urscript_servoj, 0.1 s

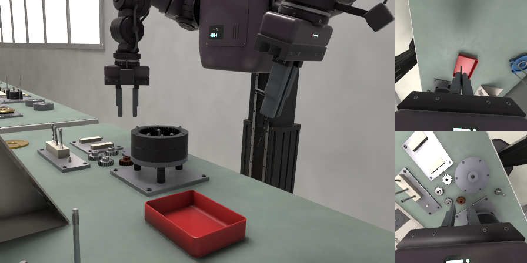R joints 112 26 -116 116 -67 11 -62, 402 -76 133, 0 0 -100, -86 51 0, 26. L joints 142 70 -143 90 -81 29 24, 459 428 223, 4 -26 -97, 99 14 0, 5. Torso joints 775. Base. Camera 855 725 293, -64 -74 -22, -76 65 4
servoj([1.9581, 0.4490, -2.0299, 2.0190, -1.1617, 0.1890, -1.0748]) # right
rq_move(194) # right
servoj([2.4793, 1.2252, -2.4926, 1.5777, -1.4156, 0.5115, 0.4109]) # left
rq_move(244) # left
set_torso([0.775])
set_base([0.000, 0.000, 0.0000])

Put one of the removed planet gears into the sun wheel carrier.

servoj([1.9295, 0.5473, -2.1022, 2.0300, -1.1295, 0.1245, -1.1747]) # right
rq_move(200) # right
servoj([2.4792, 1.2248, -2.4924, 1.5780, -1.4159, 0.5114, 0.4118]) # left
rq_move(255) # left
set_base([0.000, 0.000, 0.0001])
